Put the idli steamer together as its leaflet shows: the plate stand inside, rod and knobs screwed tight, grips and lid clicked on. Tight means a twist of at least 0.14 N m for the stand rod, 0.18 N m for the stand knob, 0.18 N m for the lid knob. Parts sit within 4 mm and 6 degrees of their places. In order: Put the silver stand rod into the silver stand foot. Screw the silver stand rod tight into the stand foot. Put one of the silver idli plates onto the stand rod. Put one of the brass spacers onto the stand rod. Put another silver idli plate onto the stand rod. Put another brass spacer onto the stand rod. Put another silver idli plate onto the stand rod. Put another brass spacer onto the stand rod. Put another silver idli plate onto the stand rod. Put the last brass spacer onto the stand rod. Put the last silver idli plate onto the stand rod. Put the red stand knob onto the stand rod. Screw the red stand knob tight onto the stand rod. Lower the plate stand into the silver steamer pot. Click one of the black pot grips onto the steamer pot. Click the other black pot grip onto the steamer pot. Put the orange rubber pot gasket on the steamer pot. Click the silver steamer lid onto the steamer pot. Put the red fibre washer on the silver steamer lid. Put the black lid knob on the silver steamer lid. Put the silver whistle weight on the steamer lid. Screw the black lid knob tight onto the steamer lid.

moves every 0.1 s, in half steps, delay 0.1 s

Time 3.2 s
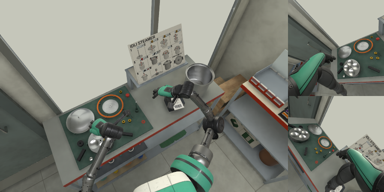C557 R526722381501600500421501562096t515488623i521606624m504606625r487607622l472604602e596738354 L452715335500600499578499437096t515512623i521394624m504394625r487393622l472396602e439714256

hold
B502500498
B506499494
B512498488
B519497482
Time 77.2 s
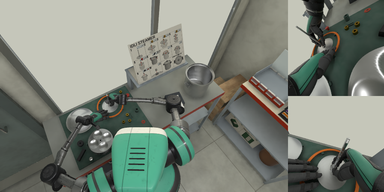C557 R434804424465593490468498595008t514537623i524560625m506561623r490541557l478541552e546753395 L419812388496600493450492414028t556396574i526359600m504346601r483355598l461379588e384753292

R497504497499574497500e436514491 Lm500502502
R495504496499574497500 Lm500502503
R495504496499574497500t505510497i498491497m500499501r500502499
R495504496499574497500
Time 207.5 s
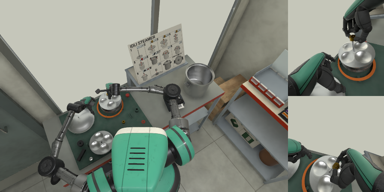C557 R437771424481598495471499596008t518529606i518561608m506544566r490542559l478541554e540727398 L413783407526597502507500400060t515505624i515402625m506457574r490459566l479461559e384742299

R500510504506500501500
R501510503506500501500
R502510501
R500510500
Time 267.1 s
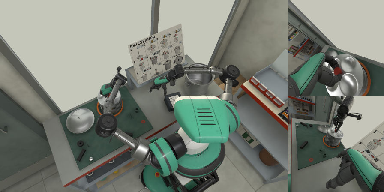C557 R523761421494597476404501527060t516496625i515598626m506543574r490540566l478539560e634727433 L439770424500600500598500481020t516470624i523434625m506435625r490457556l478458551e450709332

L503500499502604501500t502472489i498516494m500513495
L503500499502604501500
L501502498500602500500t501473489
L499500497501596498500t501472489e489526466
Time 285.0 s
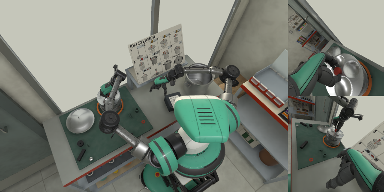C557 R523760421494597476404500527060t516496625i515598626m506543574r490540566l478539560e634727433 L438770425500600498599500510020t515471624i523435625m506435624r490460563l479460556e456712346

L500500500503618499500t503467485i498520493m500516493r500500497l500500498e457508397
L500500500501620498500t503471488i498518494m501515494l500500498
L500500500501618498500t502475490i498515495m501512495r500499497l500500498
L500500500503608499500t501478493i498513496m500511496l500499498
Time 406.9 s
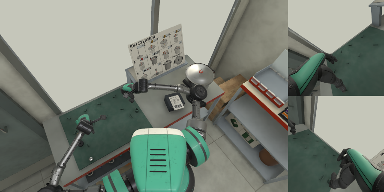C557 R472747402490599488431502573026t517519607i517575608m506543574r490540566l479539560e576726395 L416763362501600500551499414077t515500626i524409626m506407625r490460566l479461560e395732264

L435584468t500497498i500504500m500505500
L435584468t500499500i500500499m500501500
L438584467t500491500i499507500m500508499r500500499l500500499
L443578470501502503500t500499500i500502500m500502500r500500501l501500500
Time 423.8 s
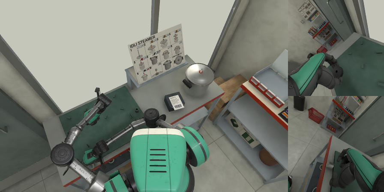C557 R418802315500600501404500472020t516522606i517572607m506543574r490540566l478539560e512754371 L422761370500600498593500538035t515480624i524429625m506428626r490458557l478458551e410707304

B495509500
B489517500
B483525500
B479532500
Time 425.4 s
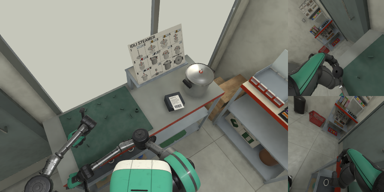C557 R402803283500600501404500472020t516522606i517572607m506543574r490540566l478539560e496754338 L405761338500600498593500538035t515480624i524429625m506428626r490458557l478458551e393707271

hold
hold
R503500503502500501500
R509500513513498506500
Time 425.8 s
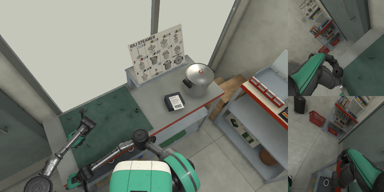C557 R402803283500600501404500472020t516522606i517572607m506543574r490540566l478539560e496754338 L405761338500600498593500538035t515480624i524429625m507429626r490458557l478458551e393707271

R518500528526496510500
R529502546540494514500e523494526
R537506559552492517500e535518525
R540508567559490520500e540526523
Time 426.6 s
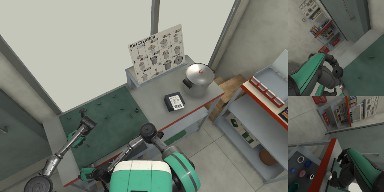C557 R414804306474576559408499462020t516522606i517572607m506543574r490540566l478539560e507755348 L405761338500600498593500538035t515480624i524429625m507429626r490458557l478458551e393707271

R517504530527496508500
R509502515514498504500
hold
hold
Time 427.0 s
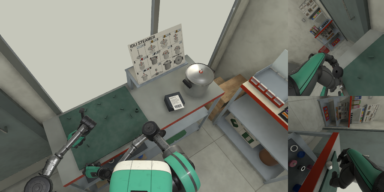C557 R416804312468564570409499459020t516522606i517572607m506543574r490540566l478539560e511754350 L405761338500600498593500538035t515480624i524429625m507429626r490458557l478458551e393707271

R501500498
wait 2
R497512507
R493526515502502501500e499504497
R494534513
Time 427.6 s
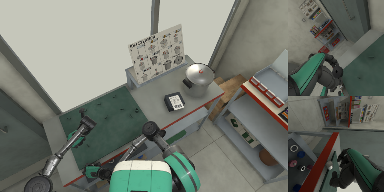C557 R416806313469564570409500460020t516522606i517572607m506543574r490540566l478539560e511755350 L405761338500600498593500538035t515480624i524429625m507429626r490458557l478458551e393707271

R497532507
R499520502
hold
hold
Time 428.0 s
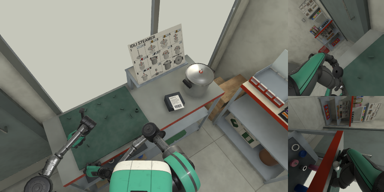C557 R415811315469563571408500460020t516522606i517572607m506543574r490540566l478539560e511757349 L405761338500600498593500538035t515480624i524429625m507429626r490458557l478458551e393707271

R500506500
R500510500
R502510501
R503512499
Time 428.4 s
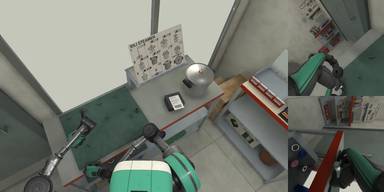C557 R415812315469563571408499460020t516522606i517572607m506543573r490540566l478539560e511757349 L405761337500600498593500538035t515480624i524429625m507429626r490458557l478458551e393707271

hold
Rm500501502
hold
hold
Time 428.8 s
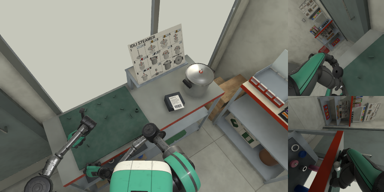C557 R415812315469563571408499460020t516522606i517572607m506544572r490540566l478539560e511757349 L405761338500600498593500538035t515480624i524429625m507429626r490458557l478458551e393707271

R503506499t501505500i500495500m500500502
R503500499
R502500501i501495500
Ri500495500
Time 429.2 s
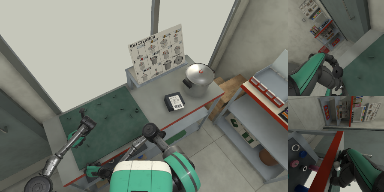C557 R415811315469564571408499460014t517527606i517567607m506544574r490540566l478539560e511757349 L405761338500600498593500538035t515480624i524429625m507429626r490458557l478458551e393707271

Rt500501500i500495500
Rt500502500i500495500
Rt500503500i500501500
Rt500504500
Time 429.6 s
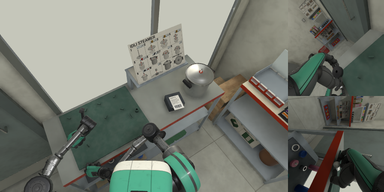C557 R415811315469563571408499460010t517529607i518564608m506544574r490540566l478539560e511757349 L405761338500600498593500538035t515480624i524429625m507429626r490458557l478458551e393707271

Rt500501500i500499500
Rt500501499i500496499r500500499l501500499 Lt501492499m499505498
R500500500t501503498i501493498m500500497r500500497l501500497
Rt501504498
Rm500500497r500500497l501500497
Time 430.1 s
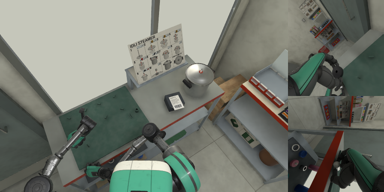C557 R415811315469563571408500460008t517530606i518563608m506544573r490540565l479539558e511757349 L405761338500600498593500538035t516480624i524430625m506429625r490458557l478458551e393707271

Rt500503499i500497499m500500497r500500497
Rt500502499m500500497r500500497l500500498
Rm500500497r500501498l500501498
hold
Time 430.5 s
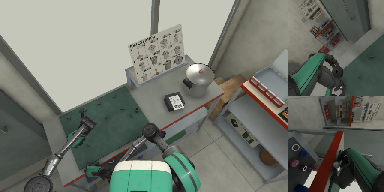C557 R415811315469563571408500460008t518530606i518563608m506544569r490540561l479539555e511757349 L405761338500600498593500538035t516480624i524430625m506429625r490458557l478458551e393707271

Rl500501500
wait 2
R500498500
R500494500
R500488500
R500482500
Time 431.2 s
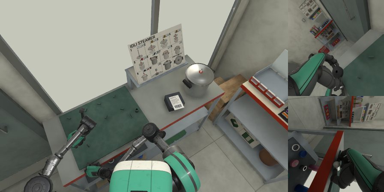C557 R415811315469563571408500460008t518530606i518563608m506544567r491541560l479541554e511757349 L405761338500600498593500538035t516480624i524430625m506429625r490458557l478458551e393707271

R500478500
R500476500498500499500
R500472513495504498500r499501500
R504468530491510496500t500502499i501496498r499501499l500500499e510476516
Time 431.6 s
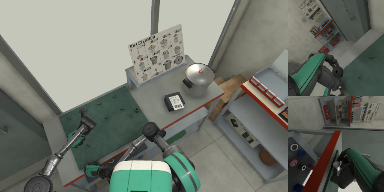C557 R415806315469564570408500460008t518530606i518563608m506544567r491541560l479541554e512755351 L405761338500600498593500538035t516480624i524430625m506429625r490458557l478458551e393707271

R507458547483516494500t500503499i501495498m500501499r500501498
R513450559477520494500m500501498l500501498 Lt500492499i500503500m500503500
R526450564471528496500t500504498i501494497m500500497r500501498l500501498
R541454565468532498500m500500497r500501498l500501498
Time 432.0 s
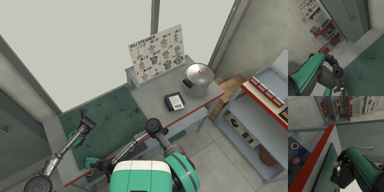C557 R418798326481574564404499472008t518530607i518562608m506545566r490542558l478541553e518749356 L405761338500600498593500538036t516480624i524429625m506429625r490458557l478458551e393707271

R551458561467536500500
R556460561466536502500r500501498e566488524
R558462560464538501500e568486520
R559464562464538501500e569488516
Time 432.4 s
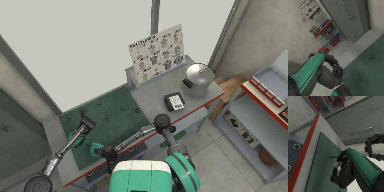C557 R428791337493587549400495495008t518530607i518562608m506545563r490543557l478542551e529748360 L405761338500600498593500538036t515480624i524429625m506428626r490458557l478458551e393707271

R559464562464538501500
R558464560466536502500
R552468555469532501500
R543474546473528501500
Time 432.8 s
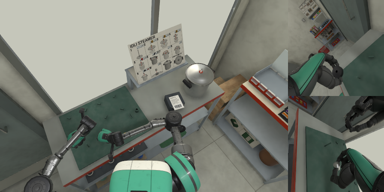C557 R441784349502597525403496523008t518530607i518562608m506545563r490543556l478542551e544746362 L405761338500600498593500538036t515480624i524429625m506428626r490458557l478458551e393707271

R532480532480522500500
R521486521488514501500
R510492511496506500500
R503498503498502499500 Lt500493499i499504499m500505498
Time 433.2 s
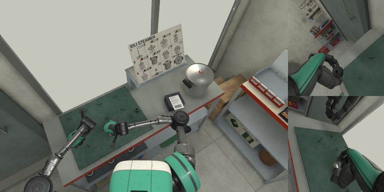C557 R448780356504599510408500539008t518530607i518562608m506545563r490543556l478542551e552745362 L405761338500600498593500538036t515480624i524429625m506428626r490458557l478458551e393707271

hold
hold
hold
R516482499494506504500
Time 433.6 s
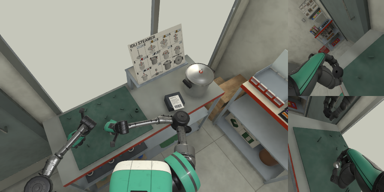C557 R448780357504600509408500540008t518530607i518562608m506545563r490543556l478542551e552745362 L405761338500600498593500538035t515480624i523430625m506429625r490458557l478458551e393707271

R532462497488512508500
R550440496481518513500
R563426496475522517500e573476489
R567422498473524516500e579472486
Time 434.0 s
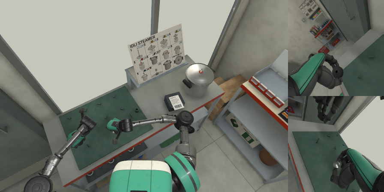C557 R456771356497600498413499549008t518530607i518562608m506545563r490543556l478542551e563742361 L405761338500600498593500538035t515480624i523430625m506429625r490458557l478458551e393707271

R561428497474522514500
R546446497480516511500
R530466496486510507500
R514482498492504503500
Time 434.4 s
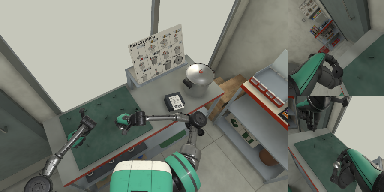C557 R467758355486598483421499561008t518530607i518562608m506545563r490543556l478542551e575738358 L405761338500600498593500538035t515480624i523430625m506429625r490458557l478458551e393707271

hold
hold
hold
hold
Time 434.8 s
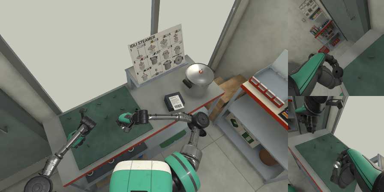C557 R468756355485597481421500562008t518530607i518562608m506545563r490543556l478542551e575738357 L405761338500600498593500538035t515480624i523430625m506429625r490458557l478458551e393707271

hold
B500499499
B502494497
Lt499492498m500503499 B506486493
B509478489
B511472485
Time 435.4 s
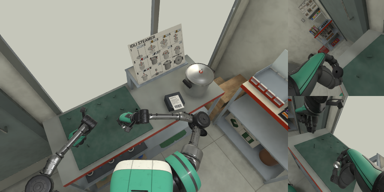C557 R470756356485597482422500563008t518530607i518562608m506545563r490543556l478542551e578738359 L407761340501600499593500537035t515480624i523430625m506429625r490458557l478458551e395707275

B513465481
B516458478
B518453475
Lt501492499m500504499 B520448473
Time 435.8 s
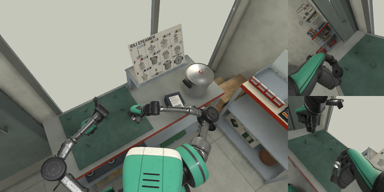C557 R489756373484597483426500567008t518530607i518562608m506545563r490543556l478542551e599738370 L425761361500600499595500531035t514480624i523430625m506429625r490458557l478458551e411707299

B521443470
B523438468
B524435466
B524433465
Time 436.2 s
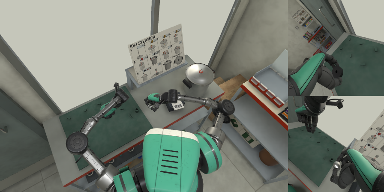C557 R517756395483597484432500574008t518530607i518562608m506545563r490543556l478542551e627738382 L452761388500600498597500522035t514480624i523430625m506429625r490458557l478458551e433707329

B524432464
B525432464
Lt502492499 B525432465
B525433465
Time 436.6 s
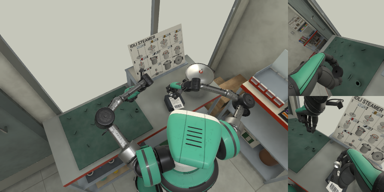C557 R548756414481597486440500580008t518530607i518562608m506545563r490543556l478542551e652738389 L483761414500600498599500513035t514480624i523430625m506429625r490458557l478458551e454707352

B524435466
B523439468
B521442470
B520446472
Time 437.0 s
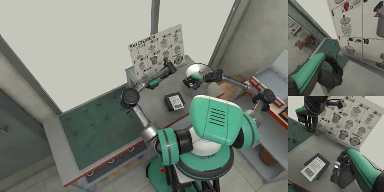C557 R583756432479597487448500585008t518530607i518562608m506545563r490543556l478542551e684738397 L518761438499600498600501503035t515480624i523429625m506429625r490458557l478458551e484707380

R497498497 B518451474
B516458477
B514464481
B512470484
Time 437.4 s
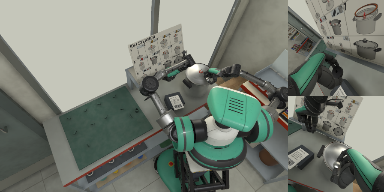C557 R614756444478597489455500590008t518530607i518562608m506545563r490543556l478542551e714738400 L550761455499600498600501495035t515480624i523429625m506429625r490458557l478458551e512707401

B509477488
B506485492
B503492496
hold
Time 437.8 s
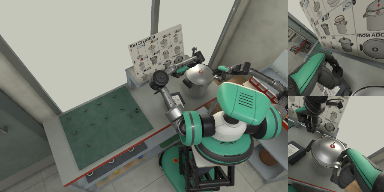C557 R626756447478597490458500591008t518530607i518562608m506545563r490543556l478542551e722738401 L562761461499600498600501491035t515480624i523429625m506429625r490458557l478458551e521707407

hold
hold
hold
hold
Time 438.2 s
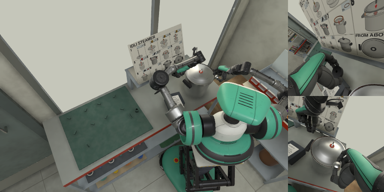C557 R625756447478597490458500591008t518530607i518562608m506545563r490543556l478542551e722738401 L562761461500600498600500491035t515480624i523429625m506429625r490458557l478458551e521707407

hold
hold
R502500501 L500494500
R517506506 L504472500e507478494
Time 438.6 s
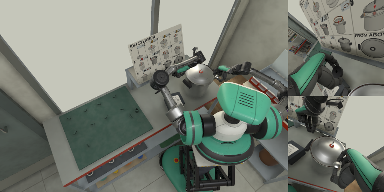C557 R625756447478597490458500591008t518530607i518562608m506545563r490543556l478542551e722738400 L562761461499600498600500491035t515480624i523429625m506429625r490458557l478458551e521707407

R535512514 L516448503e523456493
R553520520 L551436508e561432497
R560522523501500503500 L586440513e595424499
R551520519 L611458518502498501500e623432501
